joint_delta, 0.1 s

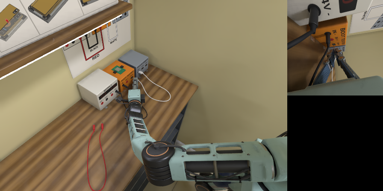R joints -28 105 -59 74 -62 30 68, 681 -316 50, 47 -88 -9, 12 -4 99, 7. Torso joints 409. Camera 306 336 761, 30 -60 -74, -89 -46 2

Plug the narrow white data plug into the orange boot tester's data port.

R509498501487502505490493
